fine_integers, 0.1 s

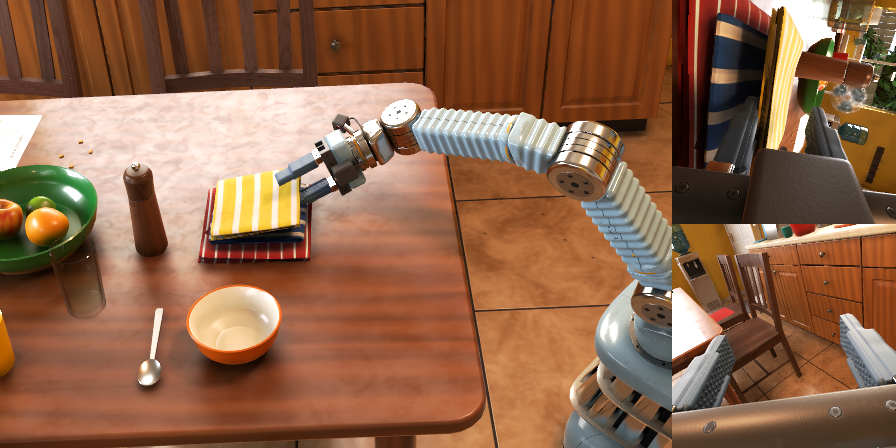R 307 -278 200, 98 18 -7, 18 -98 -8, 94. L 595 590 80, 46 82 -34, 26 24 93, 44. Camera -478 1533 1195, 55 -54 -64, -72 -69 -4
30730,-27844,19958,-21727,-1123,-20089,9400,59494,58992,7969,7323,22895,16499,4397

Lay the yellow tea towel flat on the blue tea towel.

30756,-27828,19956,-21711,-1116,-20098,9400,59292,58798,7893,8290,24438,14992,4390
